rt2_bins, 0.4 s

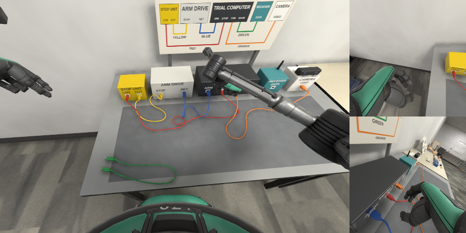R 568 -227 100, 23 -3 -97, 21 -97 8, 32, tips 15 23 125, 24 71 125, 6 71 125, -10 41 66, -22 39 59. L 423 400 239, 3 -32 -95, -69 -69 22, 20, tips 15 -29 124, 24 -64 126, 6 -64 125, -10 -40 66, -21 -39 60. Base. Head 0 49. Camera 115 0 526, 59 0 -80, 0 -100 0

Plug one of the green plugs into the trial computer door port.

0 109 211 127 106 115 192 168 128 128 128 128 128 128 128 128 128 128 128 128 128 128 128 128 128 128 128 128 128 201 128 128 128 128 128 128 128 128 128 128 128 128 128 128 128 128 128 128 128 128
